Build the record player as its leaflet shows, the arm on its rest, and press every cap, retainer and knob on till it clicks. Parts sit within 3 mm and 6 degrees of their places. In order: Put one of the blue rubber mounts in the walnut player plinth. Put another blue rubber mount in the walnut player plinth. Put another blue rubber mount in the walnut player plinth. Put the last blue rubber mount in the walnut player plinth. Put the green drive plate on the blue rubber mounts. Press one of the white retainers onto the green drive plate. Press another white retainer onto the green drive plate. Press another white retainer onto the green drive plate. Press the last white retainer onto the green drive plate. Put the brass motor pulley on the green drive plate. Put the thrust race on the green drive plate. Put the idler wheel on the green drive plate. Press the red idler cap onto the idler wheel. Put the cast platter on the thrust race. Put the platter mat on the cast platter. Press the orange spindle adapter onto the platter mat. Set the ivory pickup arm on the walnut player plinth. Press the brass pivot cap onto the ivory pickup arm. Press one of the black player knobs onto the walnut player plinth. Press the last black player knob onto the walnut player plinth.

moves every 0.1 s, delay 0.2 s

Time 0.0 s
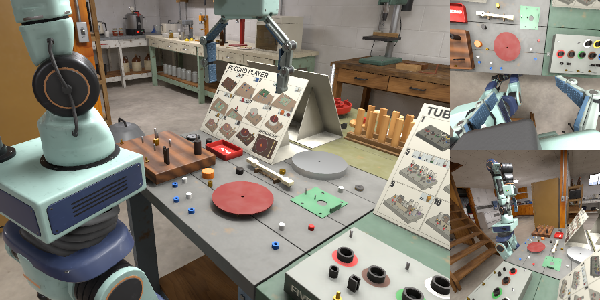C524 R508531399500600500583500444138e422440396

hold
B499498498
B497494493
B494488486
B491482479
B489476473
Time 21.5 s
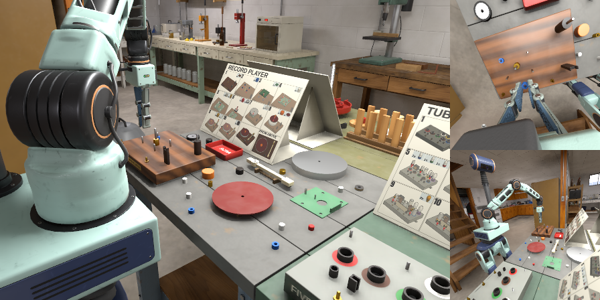C524 R433583507500600499561499421015e451475429

R494513515
R498506506
hold
R500500500
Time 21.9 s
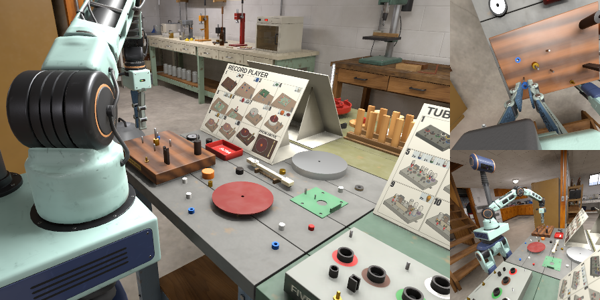C524 R428589518500600500561500421015e446489437

hold
hold
R500507500
R500513500
R501516501
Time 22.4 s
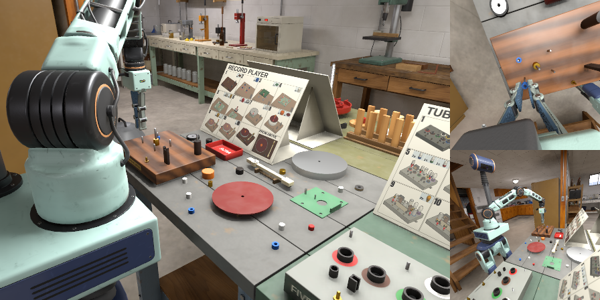C524 R427589518500600500561500421015e446489437

R501516501
R500517500
R500519499
R501518500
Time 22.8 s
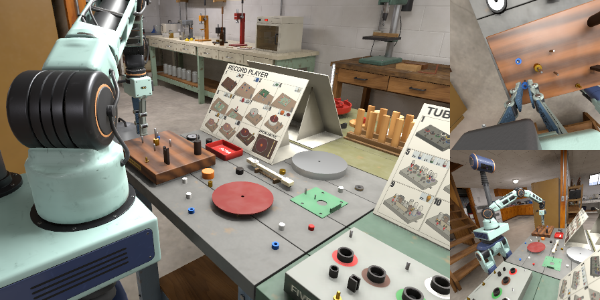C524 R428595518500600500561500421015e446493439

R501512500
R500506500
hold
hold
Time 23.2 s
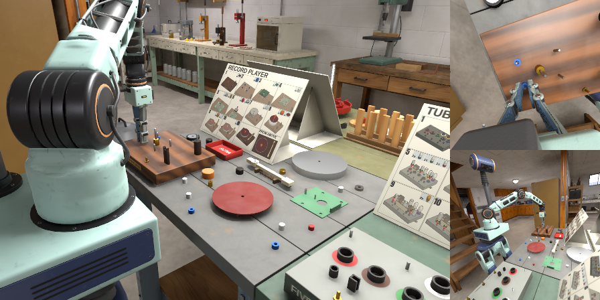C524 R428602518500600500561500421015e445496440

R501503500500500500514
hold
hold
R500501500
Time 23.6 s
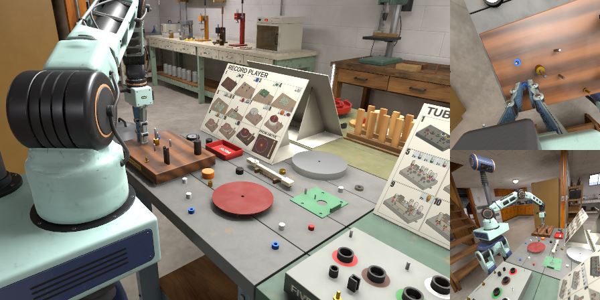C524 R428602518500600500561500421015e445496440

hold
hold
R500498500
R500492500
R502480496
